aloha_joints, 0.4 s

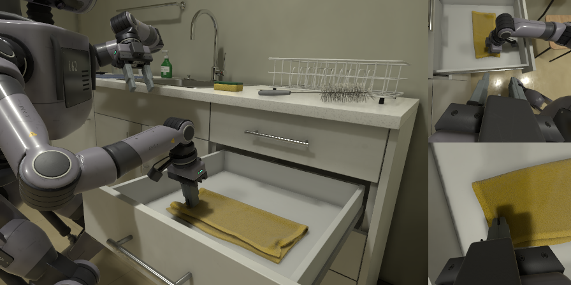R joints 41 36 -51 100 53 -85 1, 471 -178 644, 19 19 -96, 72 -69 1, 3. L joints 109 21 -82 123 88 -68 49, 327 -47 933, 29 -49 -82, -86 -51 0, 43. Torso joints 207. Camera 432 -877 998, 13 96 -26, 99 -12 5
[1.905, 0.365, -1.425, 2.147, 1.530, -1.189, 0.859, 0.45, 0.717, 0.625, -0.883, 1.737, 0.920, -1.480, 0.009, 0.04, 0.207]

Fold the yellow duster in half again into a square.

[1.905, 0.365, -1.425, 2.147, 1.530, -1.189, 0.859, 0.45, 0.795, 0.576, -0.909, 1.692, 0.936, -1.598, 0.017, 0.00, 0.206]
